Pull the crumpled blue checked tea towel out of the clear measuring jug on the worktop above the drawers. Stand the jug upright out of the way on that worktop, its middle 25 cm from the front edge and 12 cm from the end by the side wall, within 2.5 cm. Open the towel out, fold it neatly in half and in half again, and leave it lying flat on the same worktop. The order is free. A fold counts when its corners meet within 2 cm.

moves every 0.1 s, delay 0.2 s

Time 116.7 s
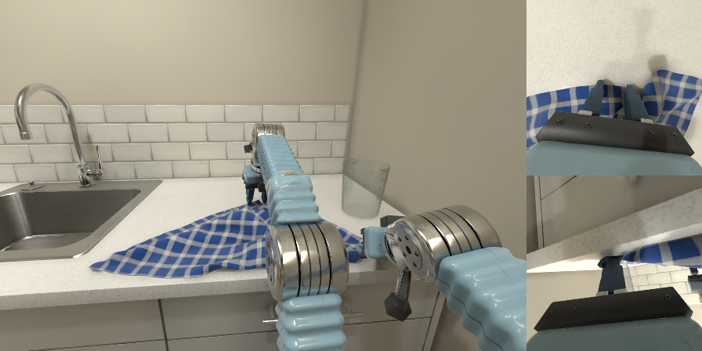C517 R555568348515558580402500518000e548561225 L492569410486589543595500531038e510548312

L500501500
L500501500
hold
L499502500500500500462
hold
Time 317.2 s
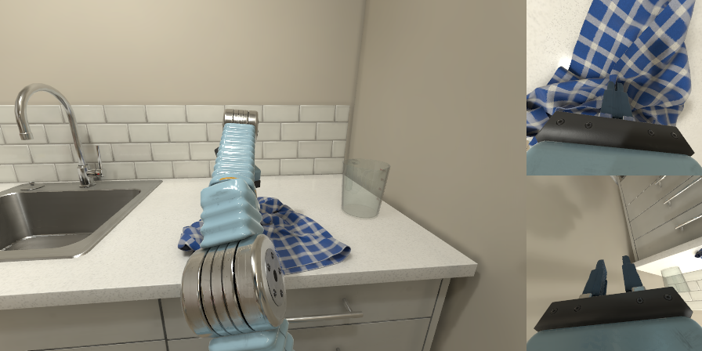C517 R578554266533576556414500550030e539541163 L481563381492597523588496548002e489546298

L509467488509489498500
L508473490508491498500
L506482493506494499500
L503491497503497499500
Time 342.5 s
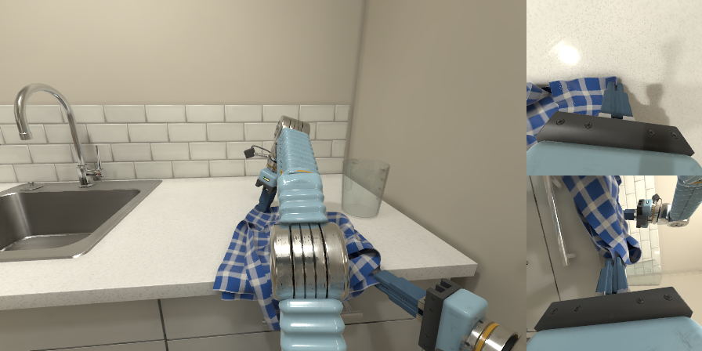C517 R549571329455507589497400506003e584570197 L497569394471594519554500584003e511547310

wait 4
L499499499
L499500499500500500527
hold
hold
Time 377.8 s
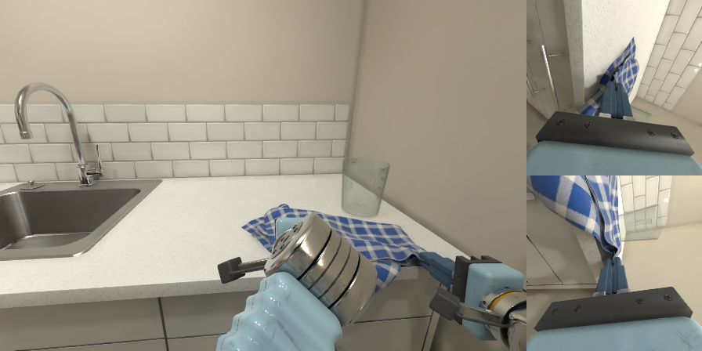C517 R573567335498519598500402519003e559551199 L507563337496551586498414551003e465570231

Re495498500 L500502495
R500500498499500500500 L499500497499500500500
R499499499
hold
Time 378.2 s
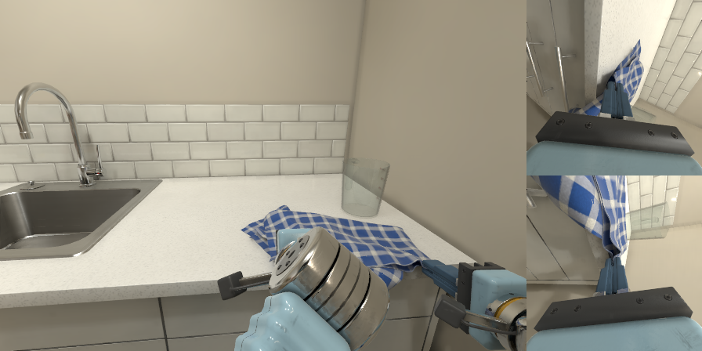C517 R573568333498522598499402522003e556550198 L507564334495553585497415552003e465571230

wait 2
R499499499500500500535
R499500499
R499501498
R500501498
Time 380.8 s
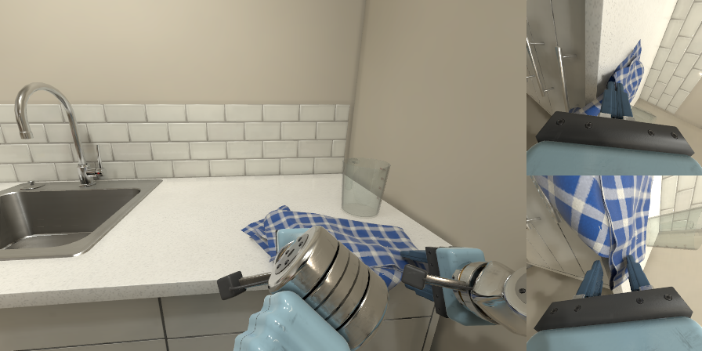C517 R566572336498550587499413550044e538549211 L507564334496553585497415553003e465571230

hold
R500500499
R500501500
R500501500
R500501499
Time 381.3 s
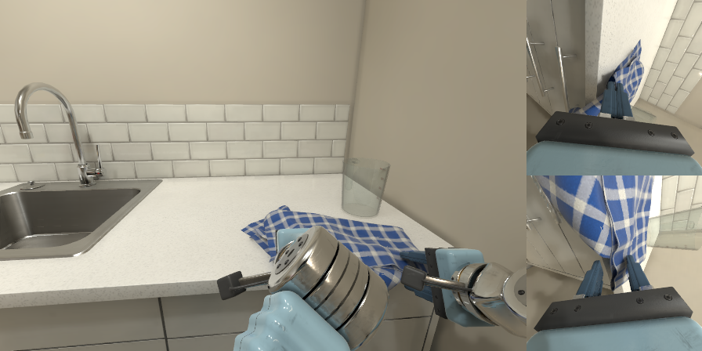C517 R566573336498550587499413550044e538549211 L507564334496553585497415553003e465571230

R500502499
R500501499
R499502499
hold
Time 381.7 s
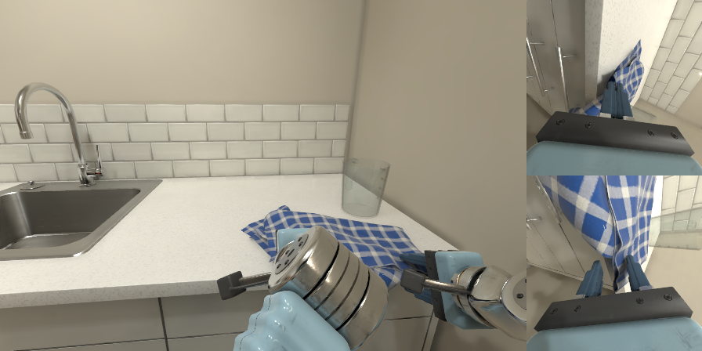C517 R567574336498550587499413550044e538549211 L507564334496553585497415553003e465571230

R500502499
R500502499
R500502499
R500498499
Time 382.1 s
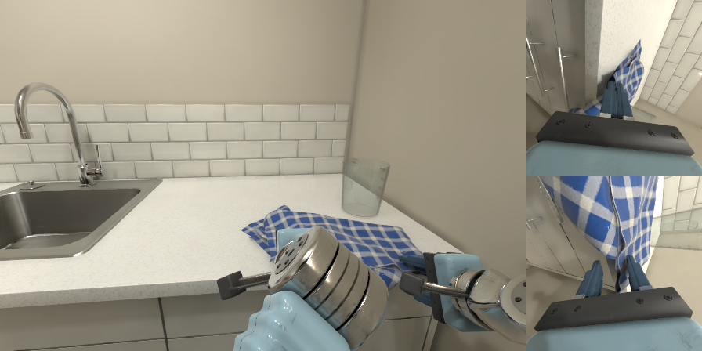C517 R566575336498549587499413549044e538549211 L507564334496553585497415553003e465571230

hold
hold
hold
hold
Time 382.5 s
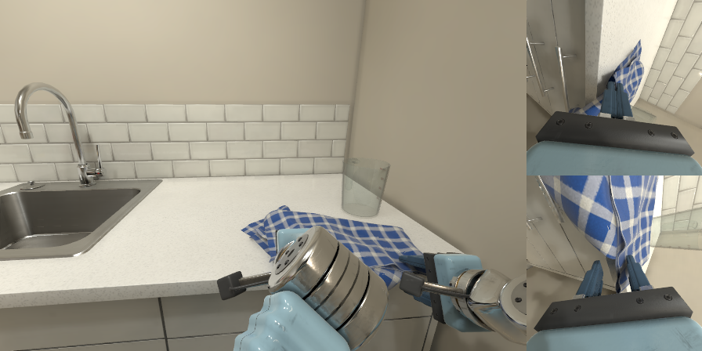C517 R566575336498549587499413549044e538549211 L507564334496553585497415553003e465571230

hold
R501499499
R501500499
R503500499
R504500499
R506500499
R506499500
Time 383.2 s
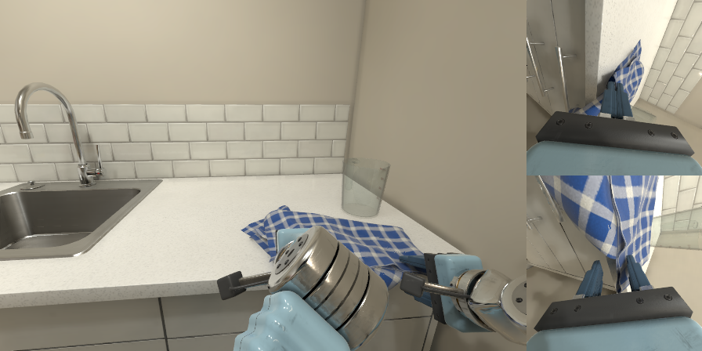C517 R567575336498549587499413549044e539549211 L507564334496553585497415553003e465571230

R506499500
R506500499
hold
hold
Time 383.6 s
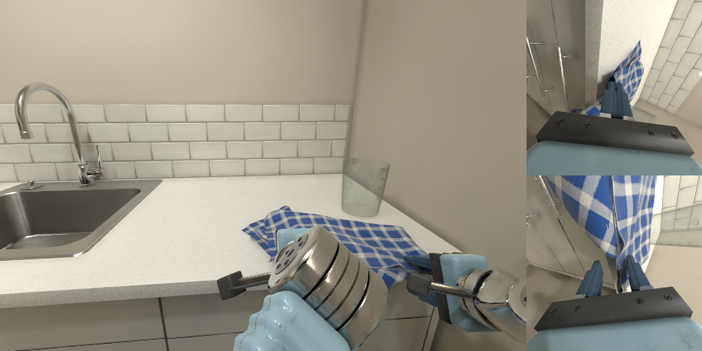C517 R569575336498549587499413549044e540550211 L507564334496553585497415553003e465571230

hold
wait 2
L500498499500500500509
hold
L500499499500500500509
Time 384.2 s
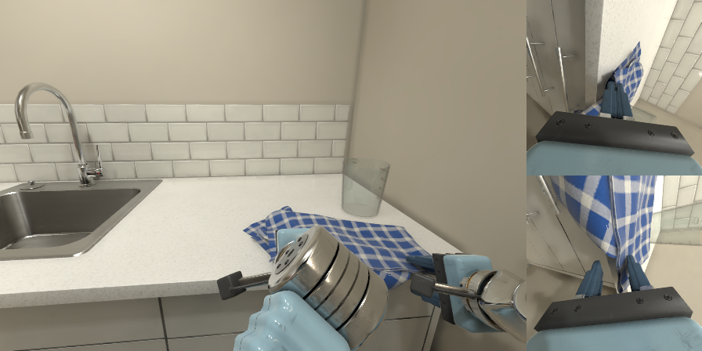C517 R570575336498549587499413549044e540550211 L507564334496553585497415553003e465571230

hold
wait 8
R502499499
R503499499
R504500499
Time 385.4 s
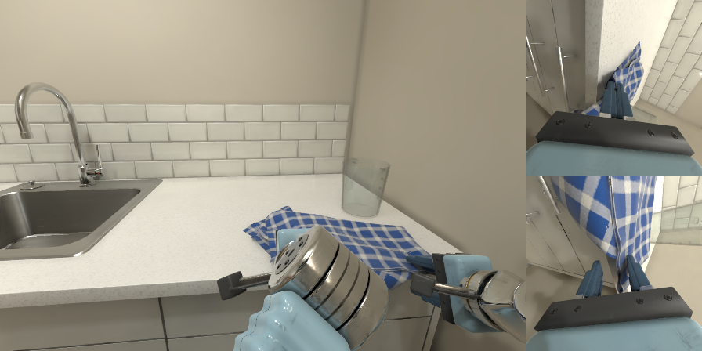C517 R570575336498549587499413549044e540550211 L507564334496553585497415553003e465571230

R504500499
R504500499
R504500499
hold
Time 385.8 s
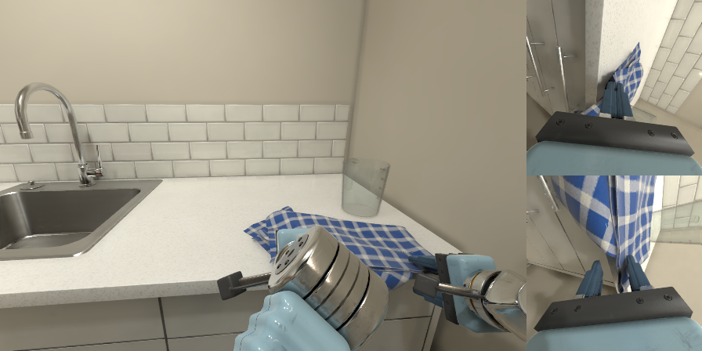C517 R571575336498549587499413549044e541550211 L507564334496553585497415553003e465571230

hold
hold
hold
hold
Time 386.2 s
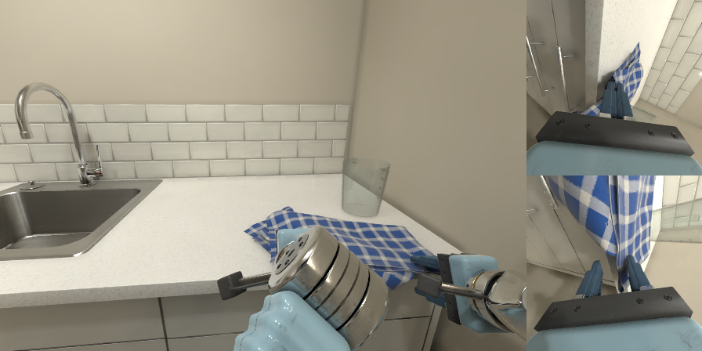C517 R572575336498549587499413549044e542550212 L507564334496553585497415553003e465571230

hold
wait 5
R499499500 L500499500500500500490
R498499500
R496499500 L500499499
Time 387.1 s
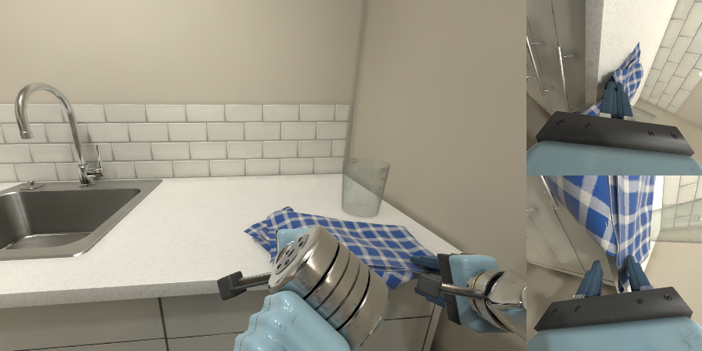C517 R572575336498549587499413549044e542550212 L507564334496553585497415553003e465571230

R495499499 L499499497501500500500
R494499499 L498500494502500500500
R494499499 L497501491502500500500
R494499499 L497501489502500500500
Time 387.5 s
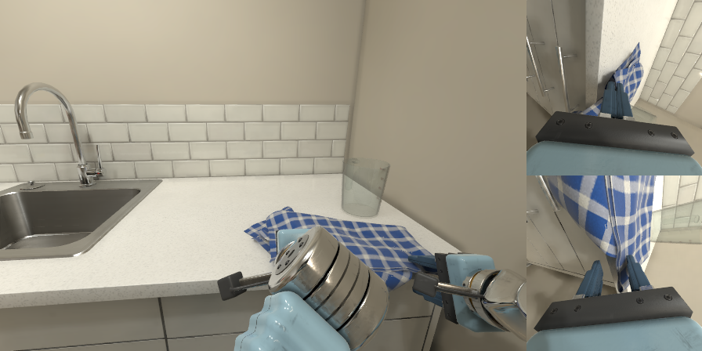C517 R570575336498549587499413549044e540550211 L507565334496552585497415552003e465572229

R495499499 L497502488503500500500
R495499499 L497503489503500500500
R496499499 L497504490503500500500
R497499500 L498505491503500500500
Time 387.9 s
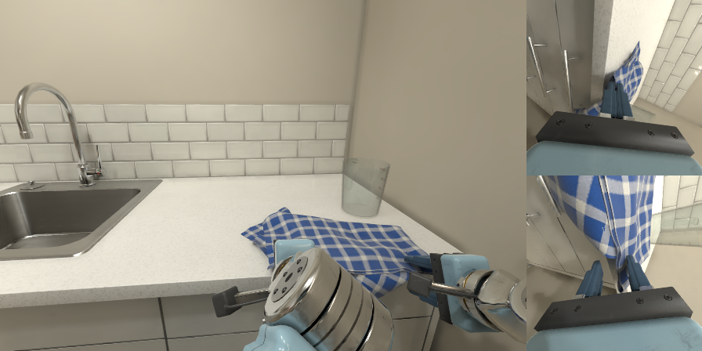C517 R568575336498549587499413549044e539549211 L506566330496549587497413549003e463577225

R497499500 L498506491503500501500
L499506492503500500500
R498499499 L499505494502500500527
L500504497501500500500
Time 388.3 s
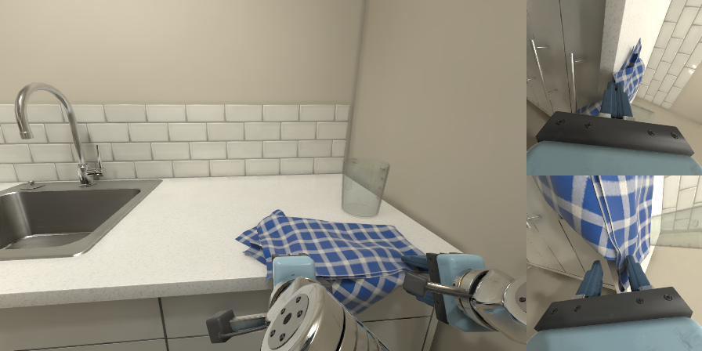C517 R567575336498549587499413549044e539549211 L505568327495545589498411545003e462582222

L500503499
hold
L499500499
hold
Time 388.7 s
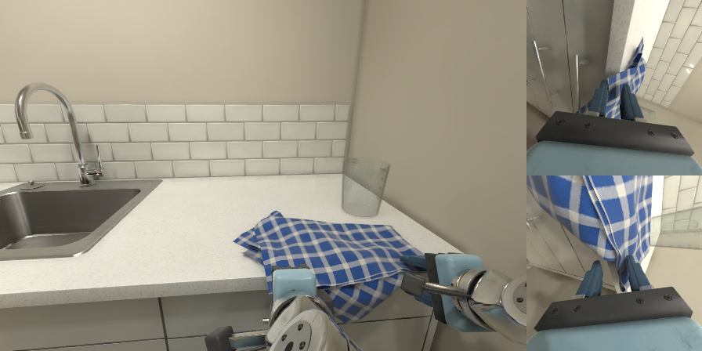C517 R567575336498549587499413549044e539549211 L505570326495543590498410543030e462584221

hold
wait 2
L500500499500500500514
L500501499
L499503499
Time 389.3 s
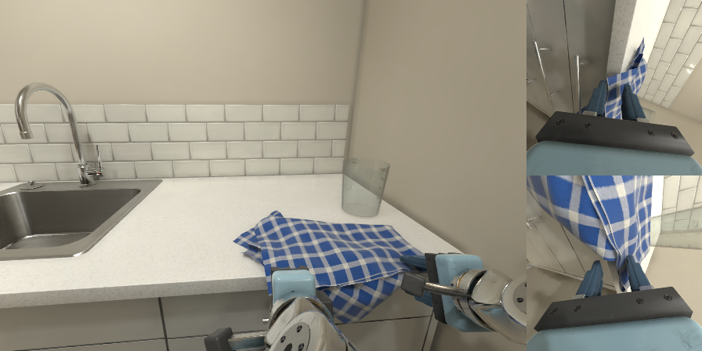C517 R567575336498549587499413549044e539549211 L505571326495544590498410544030e462584221

L498504499
L495503499
L491501498
L489500498e490509504
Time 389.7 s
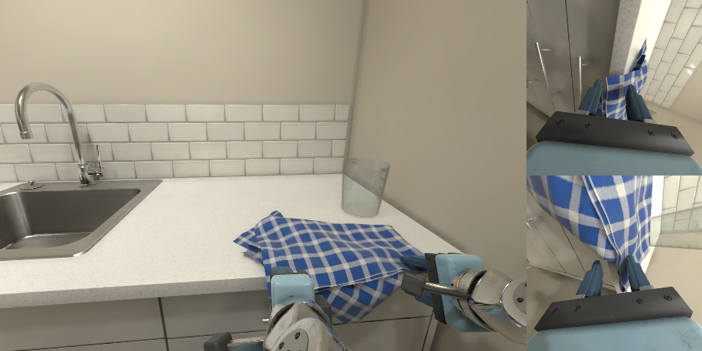C517 R567575336498549587499413549044e539549211 L504573326495544590498410544044e461586220

L488499499e485509509
L492499502e488504509
L495498503500500500460
L498498503500500500460
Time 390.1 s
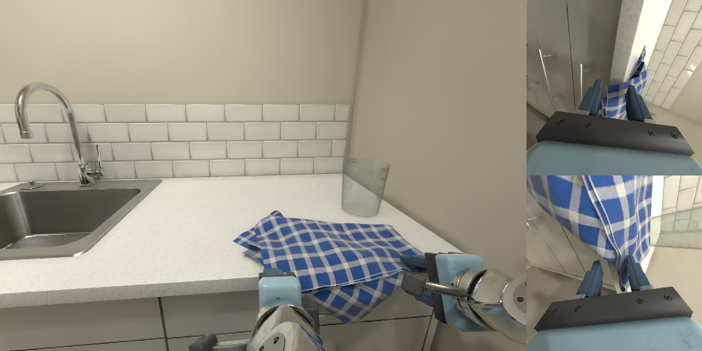C517 R567575336498549587499413549044e539549211 L500573326495544590498410543044e457589223

L499497502500500500460
L499496501500500500470
L500495500
L500496499
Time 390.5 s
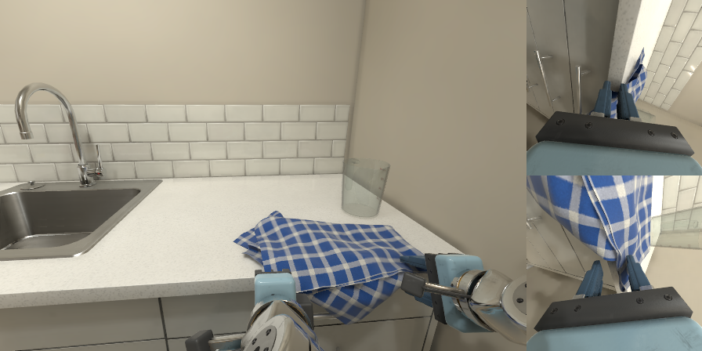C517 R567575336498549587499413549044e539549211 L499572327496544590498410544002e456588224

L500496499
hold
hold
hold
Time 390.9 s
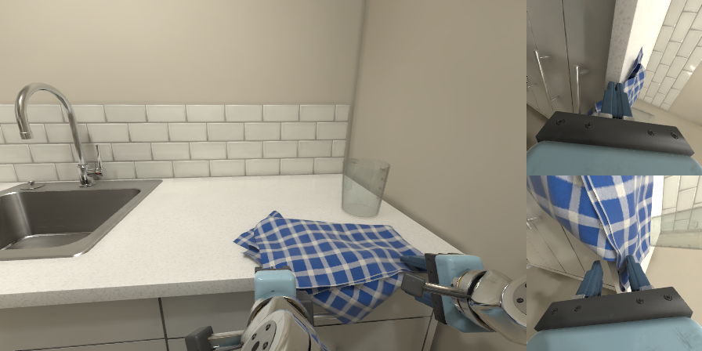C517 R567575336498549587499413549044e539549211 L499571327496544590498410544002e456588224

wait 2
L501494499
L502489499499500500500
L503485499498500500500
L503484499
L503485499499500500500
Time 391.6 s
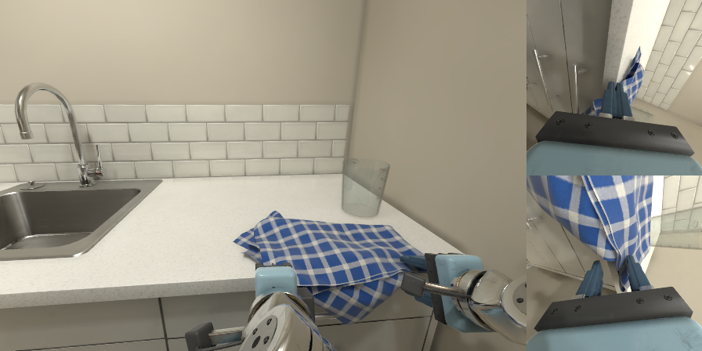C517 R567575336498549587499413549044e539549211 L500569327496545589498411545002e457585225

L502488500499500500500
L502492500
hold
L500498499
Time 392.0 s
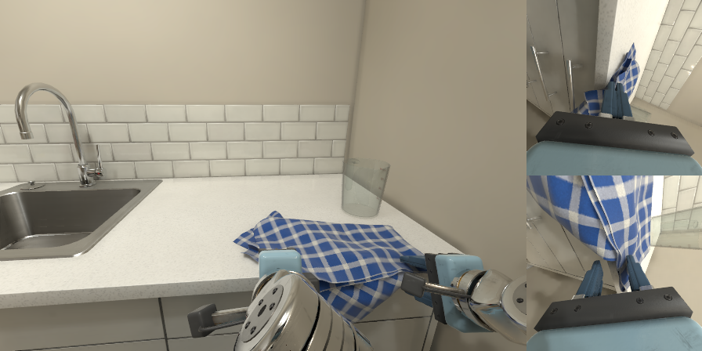C517 R567575336498549587499413549044e539549211 L501564327496547588498411546002e459581227

hold
hold
L502498499
L504498500
L507499500
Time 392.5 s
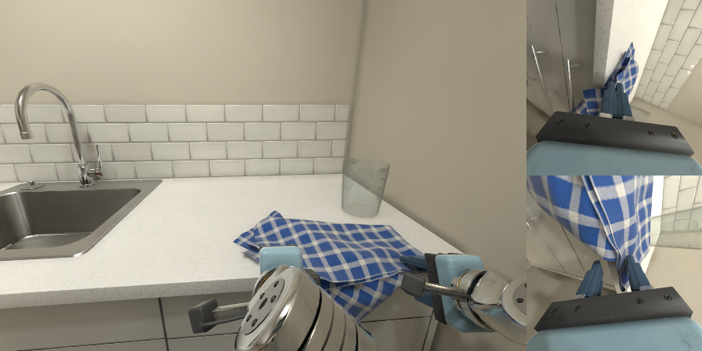C517 R567575336498549587499413549044e539549211 L501564327496546588498411546002e459581227

L508499501
L509499500
L509500500
L507503500
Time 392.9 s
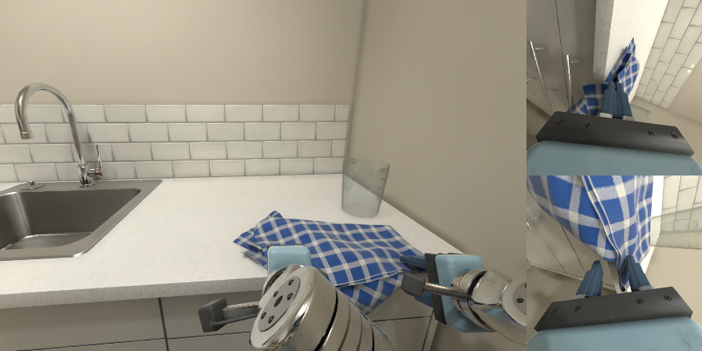C517 R567575336498549587499413549044e539549211 L504564327496546588498411546002e460579227

L505505500501500500500
L504507499502500500500
L504507498502500500500
L503506498502500500500
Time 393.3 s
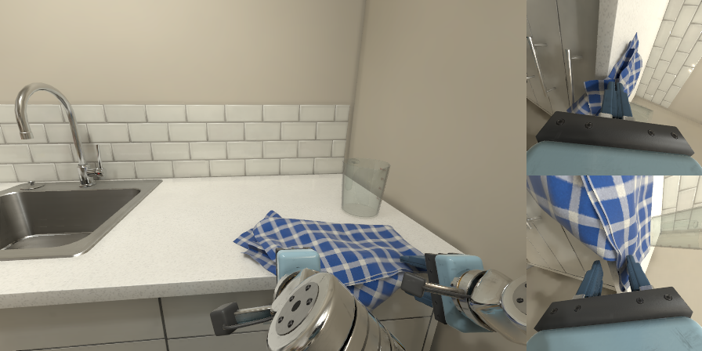C517 R567575336498549587499413549044e539549211 L507566327495545589497411545002e461579226

L501504499
hold
L500500499
hold
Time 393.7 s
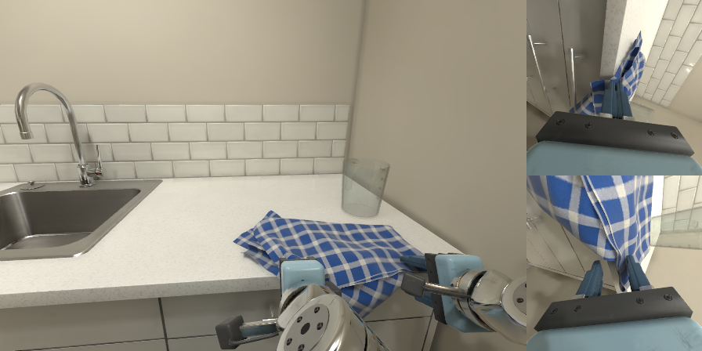C517 R567575336498549587499413549044e539549211 L508568327495544590497410544002e461580225

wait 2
L500497500500500500516
L500496500
L500495500
hold
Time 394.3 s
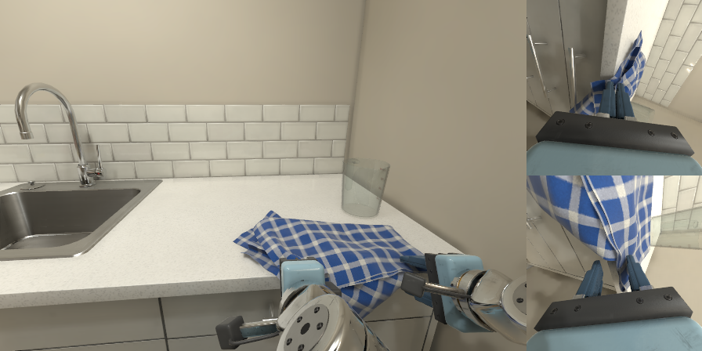C517 R567575336498549587499413549044e539549211 L508568327495544590498410544018e461580225

L500497499
L500498498
L501498493
L501499488
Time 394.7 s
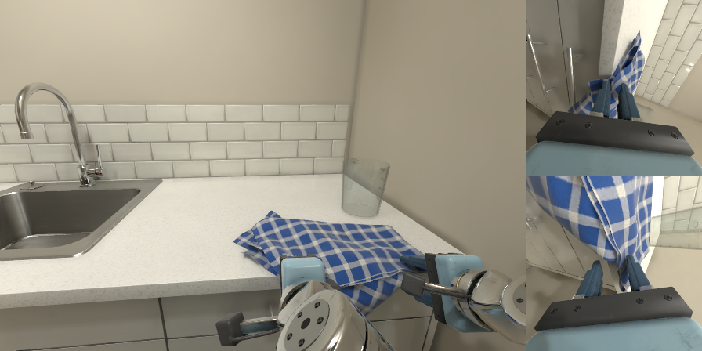C517 R567575336498549587499413549044e539549211 L508567327495544590498410544018e461580225

L502499484
L502500484
L502500486
L501500488
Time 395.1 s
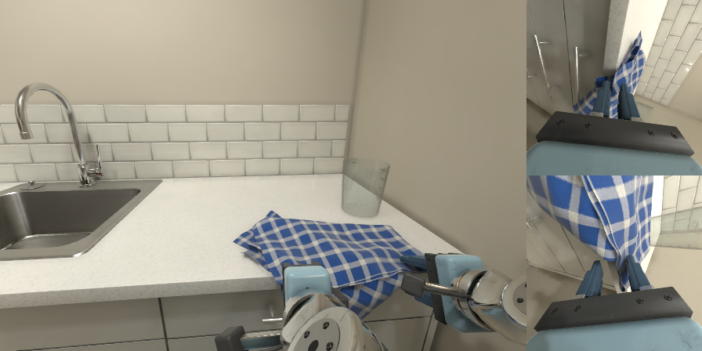C517 R567575336498549587499413549044e539549211 L509567322495544590497410544018e461583223

L501499492
hold
hold
hold
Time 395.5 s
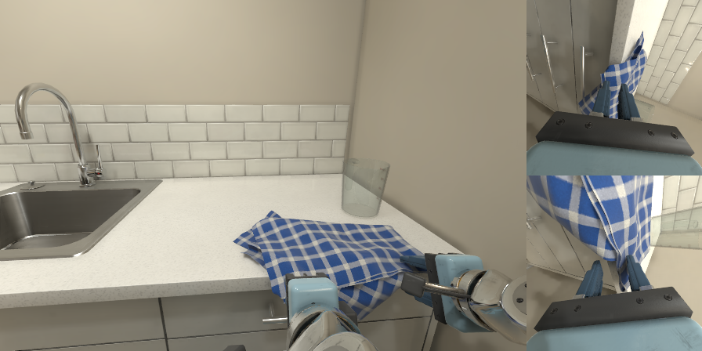C517 R567575336498549587499413549044e539549211 L509568319495544590498410544018e461584221

hold
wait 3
L497500500500500500534
L494501500499500500500
L490503500497500500500
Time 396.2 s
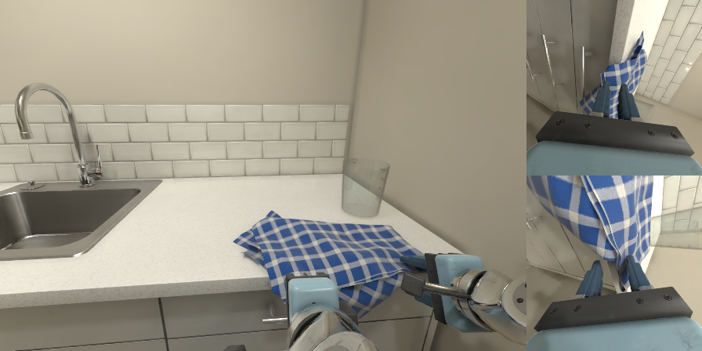C517 R567575336498549587499413549044e539549211 L509568319495544590498410544018e461584221

L488504501496500500500
L486504501497500500500
L487504502497500500500
L490505503
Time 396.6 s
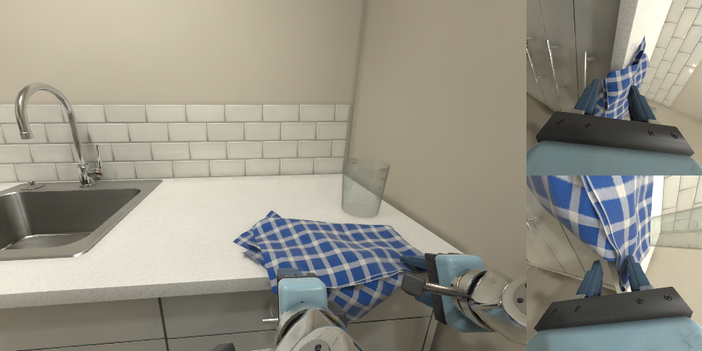C517 R567575336498549587499413549044e539549211 L505569319496547588498412547052e458586223

L493506506
L496506507
L497505508
L498503509e502497501
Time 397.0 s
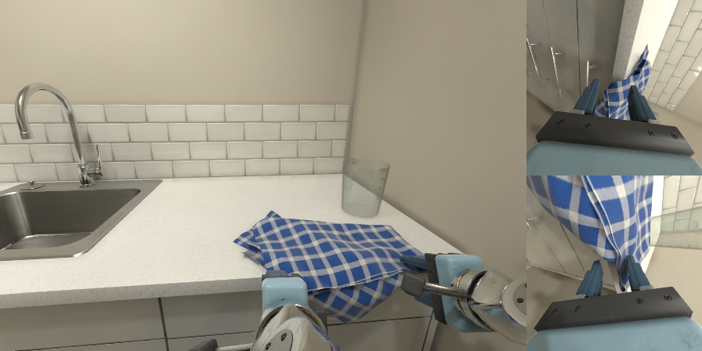C517 R567575336498549587499413549044e539549211 L501572321496549587498413549052e456587224

L499501509501500500460
L499499508501500500460
L499498507501500500460
L500497504501500500470
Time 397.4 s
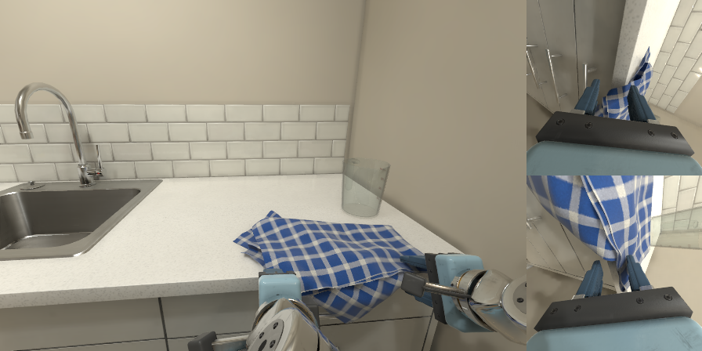C517 R567575336498549587499413549044e539549211 L501573325496549587498413549037e456586225

L500496502
L500495500501500500500
L499495500501500500500
L500495499
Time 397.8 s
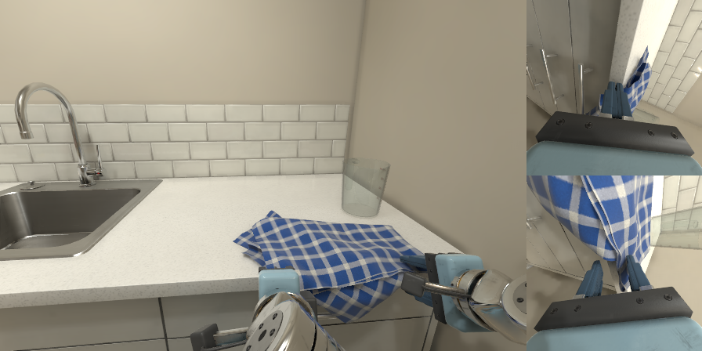C517 R567575336498549587499413549044e539549211 L501573327496548588498412548001e456585225

L500495499501500500500
hold
hold
hold
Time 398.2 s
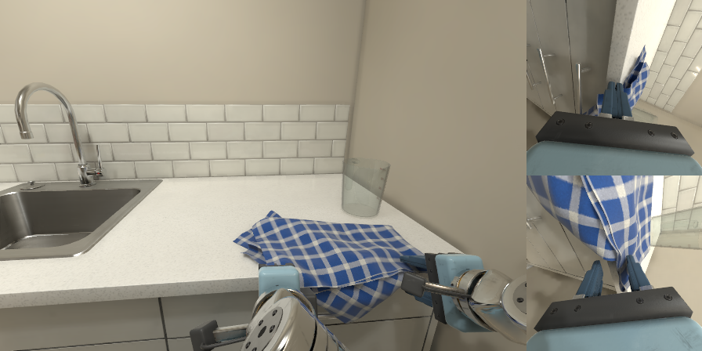C517 R567575336498549587499413549044e539549211 L501571327496547588498412547001e457585225

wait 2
L500495500
L501491501
L503487501
L504484501
L505484502
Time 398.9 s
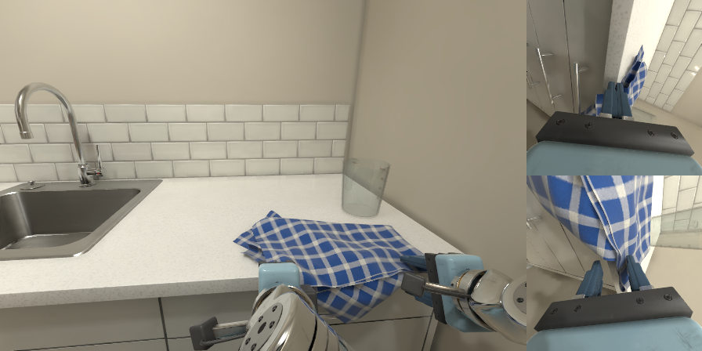C517 R567575336498549587499413549044e539549211 L501569327496547588498412547001e457583226

L506486504
L508490506
L510494508
L510497509
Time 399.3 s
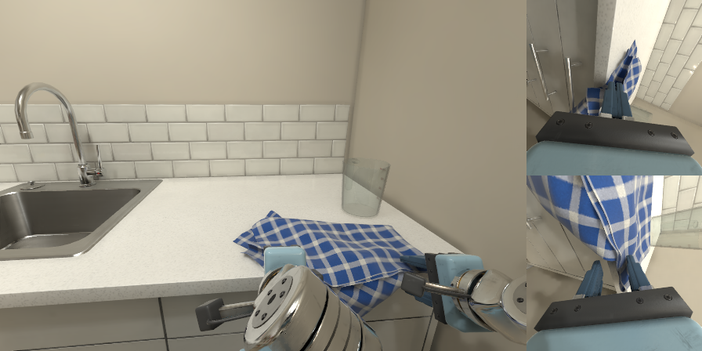C517 R567575336498549587499413549044e539549211 L503564329495547588498412547001e459578228

L510498508501500500500
L508498506
L506498505
hold
